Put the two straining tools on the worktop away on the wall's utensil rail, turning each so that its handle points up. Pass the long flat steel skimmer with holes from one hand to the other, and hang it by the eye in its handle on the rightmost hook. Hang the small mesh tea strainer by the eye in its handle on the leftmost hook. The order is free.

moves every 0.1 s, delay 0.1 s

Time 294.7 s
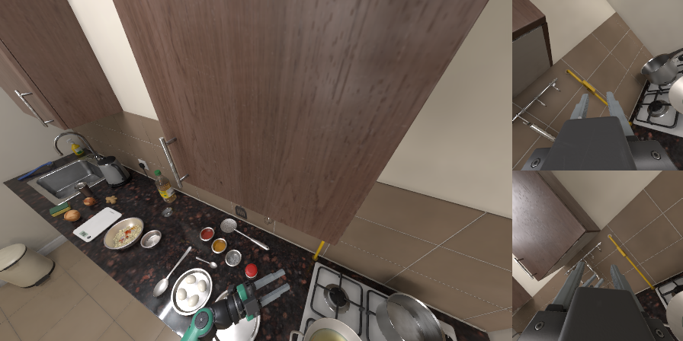C540 R534628242532476592568573495050e540631132 L527647300592497539530569434034e442638223

R516444480514511508500 L518460494512512500500
R515450480513511509500 L515463494512511500500
R511464485510508507500 L510473495509508500500
R506480492 L505485496
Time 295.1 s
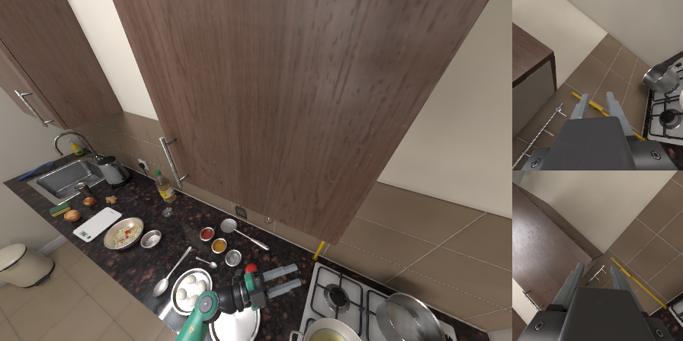C540 R539610235546467583560580498050e545631134 L533634297596493526521578441034e445636228

hold
R500498499501501500500
hold
hold
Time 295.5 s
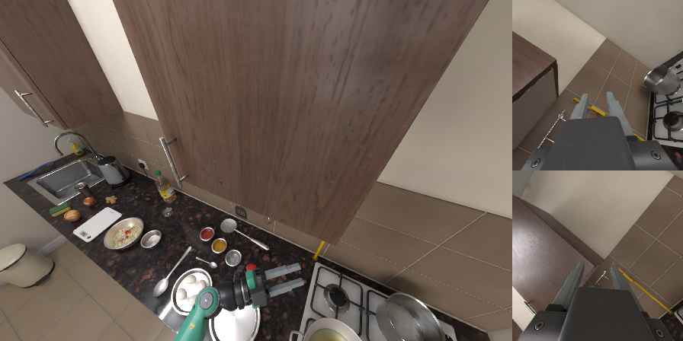C540 R540608234547466581559581499050e545631135 L533633297597492524521578441034e445636228

hold
R500501501 L500502500
R500505501e499505500 L500505500e500505501
R500511500e500511500 L500511500e500511501
R500517500e500518500 L500516500e500518501
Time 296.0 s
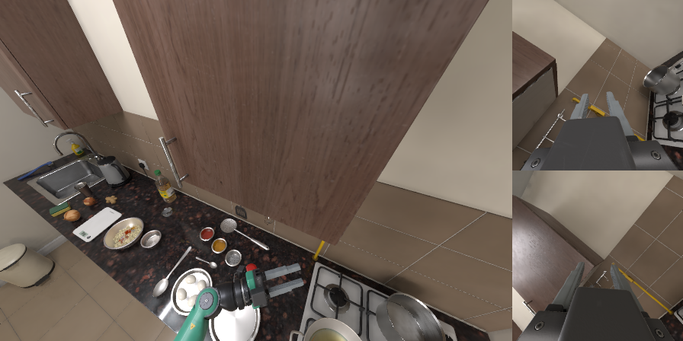C540 R540610234547466581559581499050e545632135 L533634297597492524521578441034e445637228

R500522500e500522500 L500522500e500522501
R500527500e500524500 L500527501e500524501
R500530500e500525500 L500530500e500525501
R500530500e500525500 L500529500e500525501
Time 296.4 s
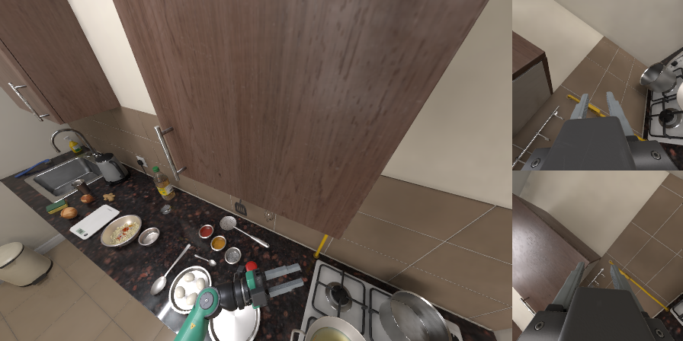C540 R539611233547466581559580499050e544633134 L532636296597492524521578441034e444638228

R500527500e500525500 L500527500e500525500
R500525500e500525500 L500526500e500525500
R500525500e500525501 L500526500e500525500
R500524500e500525500 L500525500e500525500
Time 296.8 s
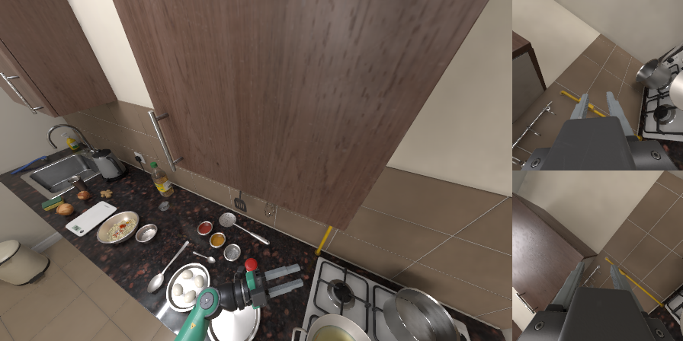C540 R537610233548466581559581499050e541631133 L531635295597492524521578441034e442636227

R500525500e500525500 L500525500e500525500
R500524500e500525500 L500524500e500525500
R500525500e500525500 L500525500e500525500
R500524500e500525500 L500524500e500525500
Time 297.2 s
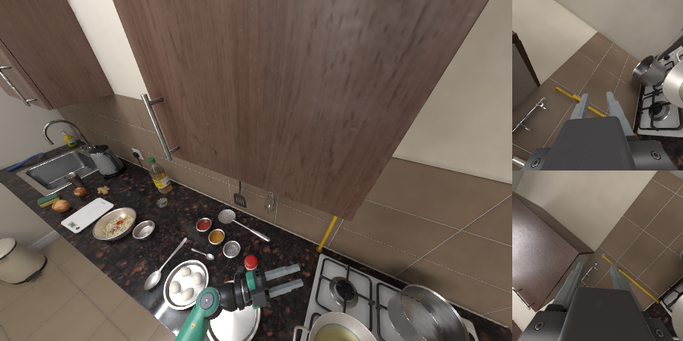C541 R537614233547466581559581499050e543635134 L531639296597492525521578441034e442640227

R500525500e500525500 L500524500e500525500
R500525500e500525500 L500525500e500525500
R500525500e500525500 L500525500e500525500
R500525500e500525500 L500525500e500525500
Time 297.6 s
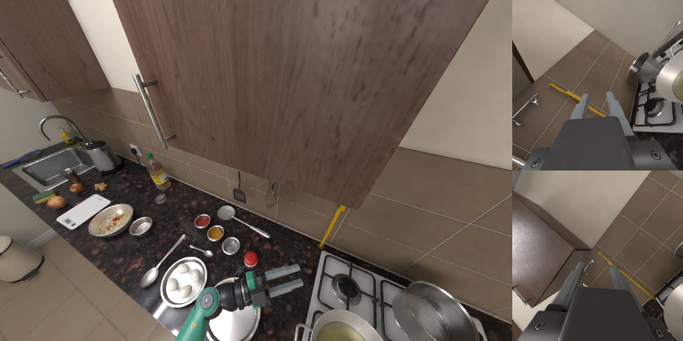C540 R537612233548466581559581499050e541633134 L531637296597492524520578441034e442638228

R500524500e500525500 L500524500e500525500
R500524500e500525500 L500524500e500525500
R500525500e500525500 L500525500e500525500
R500525500e500525500 L500525500e500525500
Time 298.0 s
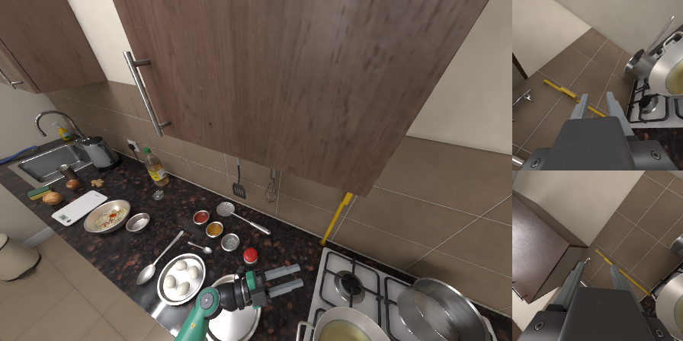C540 R535609232548466581559581499050e540630133 L529634295597492524521578441034e440635227

R500525500e500525500 L500525500e500525500
R500522500e500525500 L500523500e500525500
R500518500e500525500 L500519500e500525500
R500513500e500519500 L500513500e500519500
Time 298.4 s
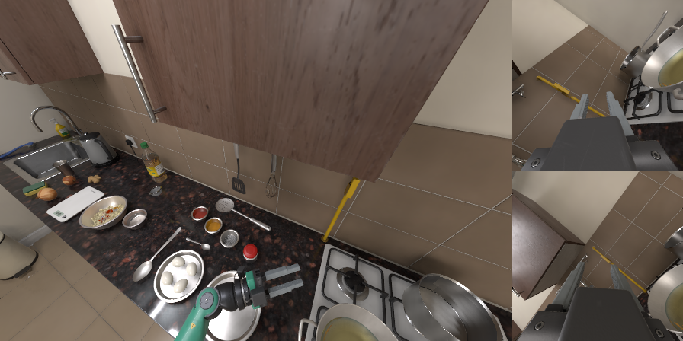C540 R539610233548466581559581499050e543632134 L533635296597492524521578441034e444637228

hold
hold
hold
hold
B501504497
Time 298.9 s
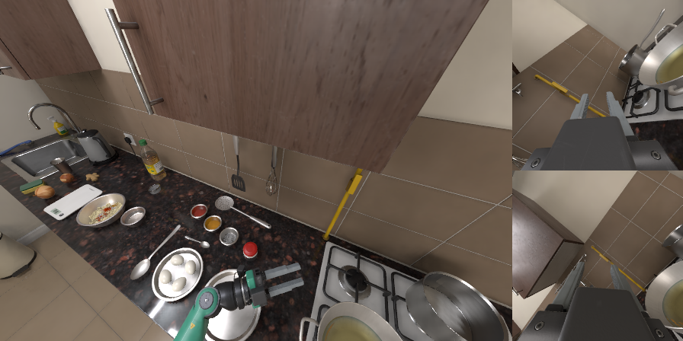C540 R539607233547466582559581499050e544630133 L532631295597492525521578441034e444635227

B502511490
B504520483
B506529476
B508537469
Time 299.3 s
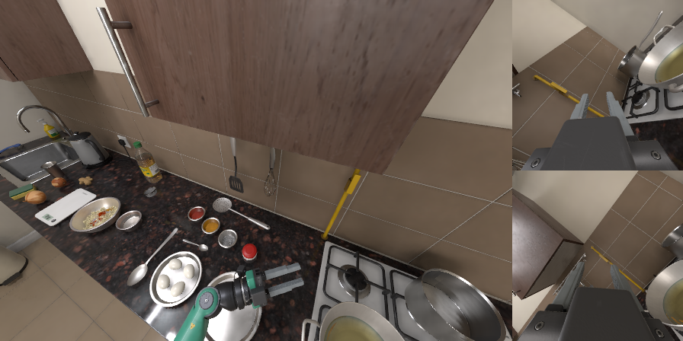C540 R537607235549466581559580498050e540630135 L532632298597492523520578441034e442636231

B510545462
B512551457
B514556453
B515560449
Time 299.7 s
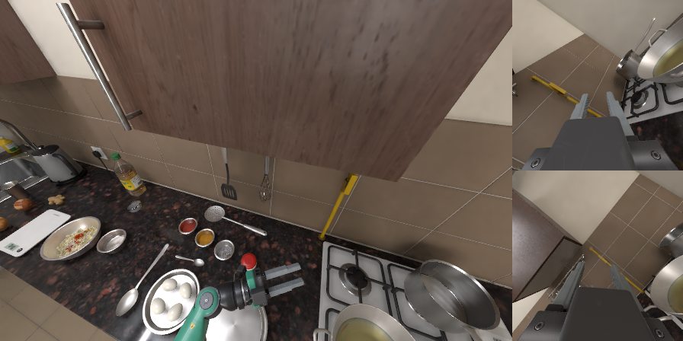C540 R532607236551466579559581496050e533630136 L529632299598492520518578440034e437635235

B516564445
B517566443
B517568442
B517568442
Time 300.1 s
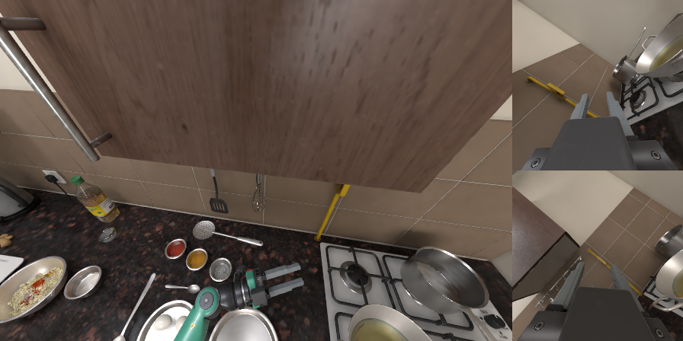C540 R531607236551466579559581496050e532629137 L528631299598492520518578440034e437635235

B517567443
B516564445
B515561447
B514557451
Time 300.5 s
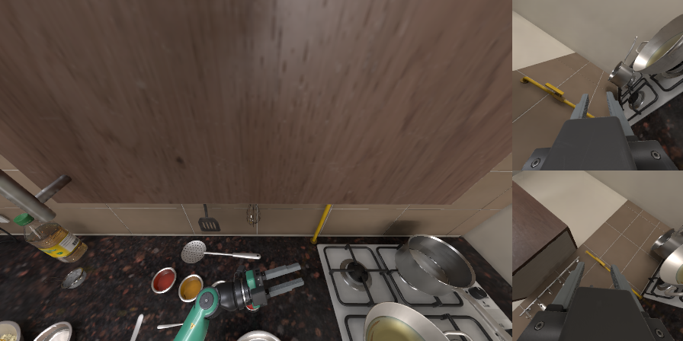C541 R533609233552466578559581496050e533631133 L531633296598492519518578440034e439637233

B513552456
B511546461
B509539467
B507531473
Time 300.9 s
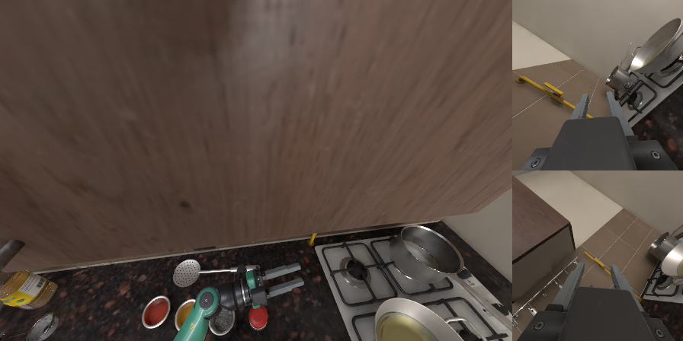C540 R535607235549466580559581498050e539630135 L530632298597492522520578441034e441636231

B505523481
B502514488
B501506495
hold
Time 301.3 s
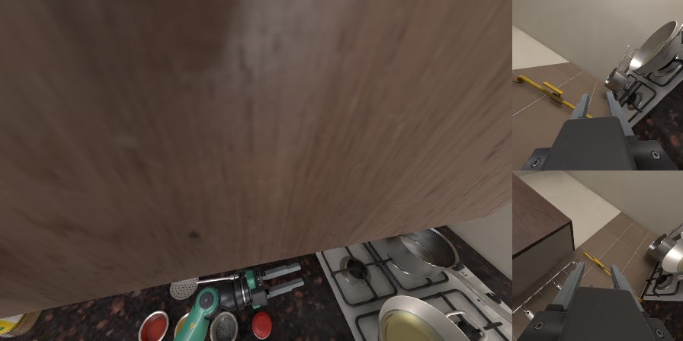C540 R536607233548466581559581499050e541630134 L530632296597492524521578441034e441635228

hold
hold
hold
L486510504495499502500
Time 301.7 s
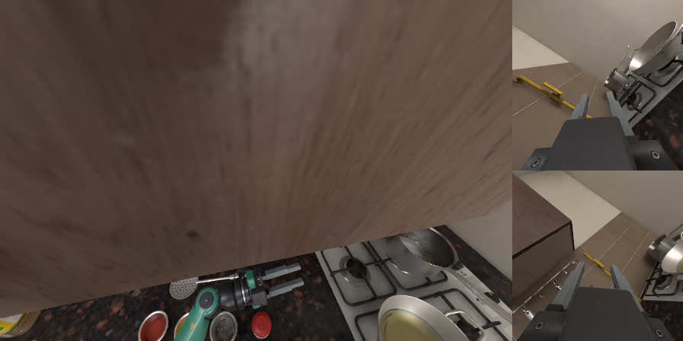C540 R538607234547466581559581499050e544630134 L532632297597492525521578441034e443635228

L472520507489498505500
L459528508484498507500
L455529505482498507500
L453530501481497507500
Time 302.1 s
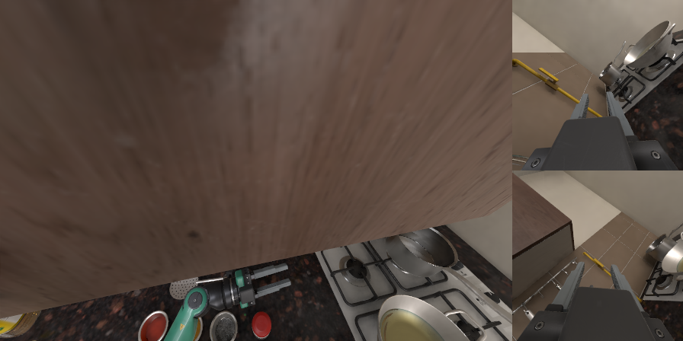C540 R538607234547466581559581499050e544630134 L520640299596503527518569430034e439636225

L452530497480497508500
L452530495480497509500
L453530495480498510500
L454531496481498511500
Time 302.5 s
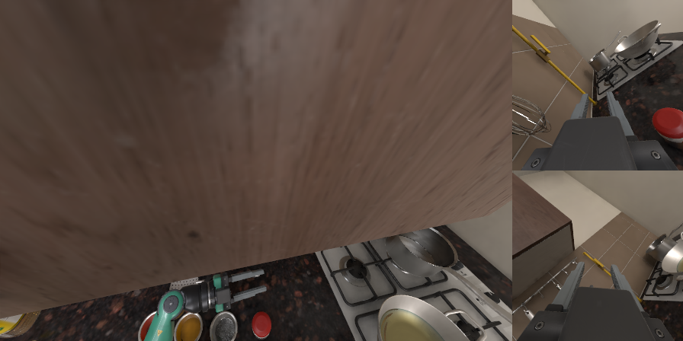C540 R538607234547466581559581499050e544630134 L502651297594519528514551415034e435638221

L454532497482497512500
L455533500482497513500
L455533503483496513500
L454533506483496514500
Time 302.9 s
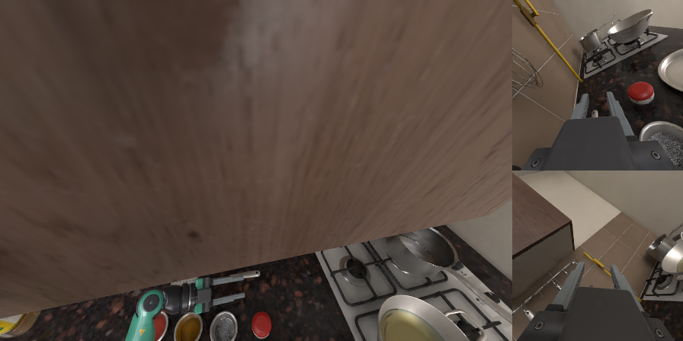C540 R538607234547466581559581499050e544630134 L486662297589539525512533407034e433637222

L453533506484496514500
L453531507484497514500
L454528507484497514500
L458523507486497512500
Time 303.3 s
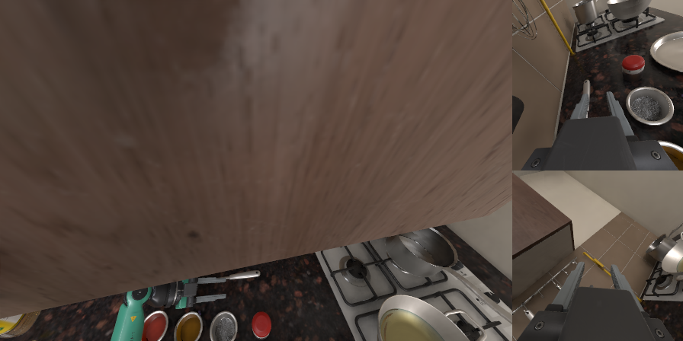C540 R538607234547466581559581499050e544630134 L470673299580557519512516402034e430636228

L464518505488497510500
L475513503492498508500
L485507502495499505500
L493503501
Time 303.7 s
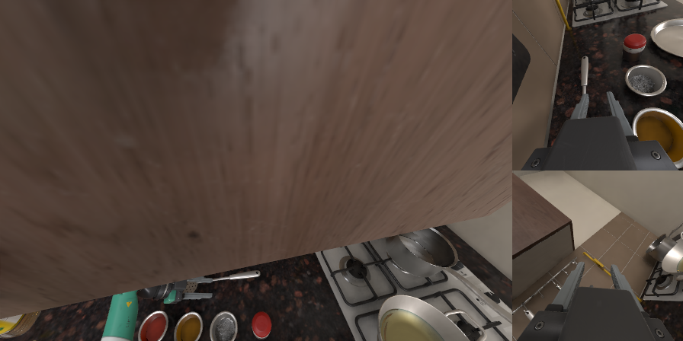C540 R538607234547466581559581499050e544630134 L459679300574566514514506401034e427634234

hold
hold
hold
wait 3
L500508509
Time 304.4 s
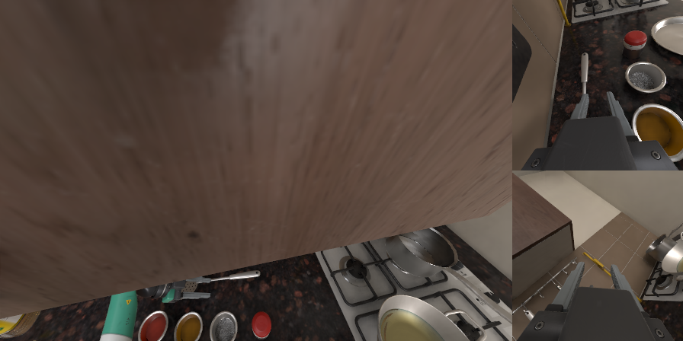C540 R538607234547466581559581499050e544630134 L459679300573567514514505401034e427634234

L500515518
L500519525
L499519525
L499519517
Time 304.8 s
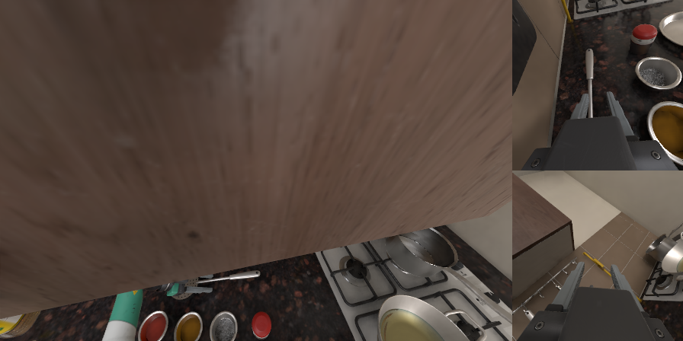C540 R538607234547466581559581499050e544630134 L459685308574566513513505401034e425630243

L499517510
L500514504
L500509502
L500505500
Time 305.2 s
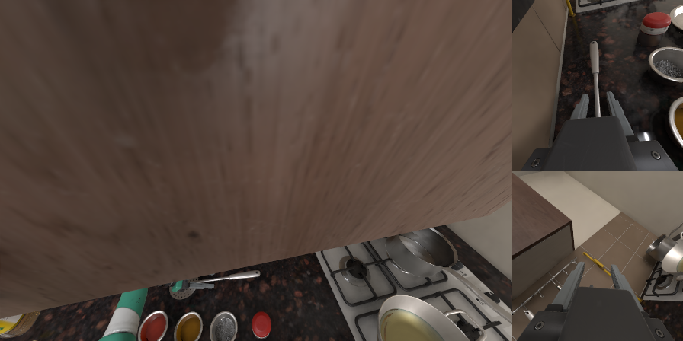C540 R538607234547466581559581499050e544630134 L459690310574566513513505401034e424627247

hold
hold
L500500500500500501466
hold
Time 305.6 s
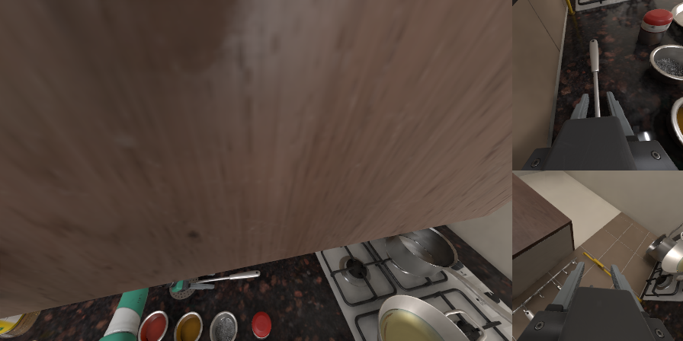C540 R538607234547466581559581499050e544630134 L458690310573567514514505401034e424627247

L500501500500500500500
hold
hold
hold
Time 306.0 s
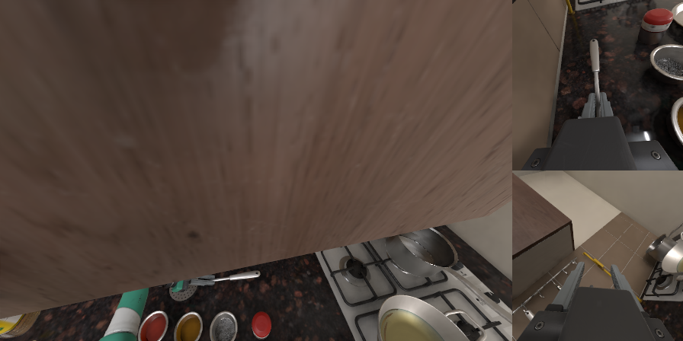C540 R538607234547466581559581499050e544630134 L459690310573567514513505401008e424627247

hold
L500498500
L500496500
L500490498
L501485494
L503477483
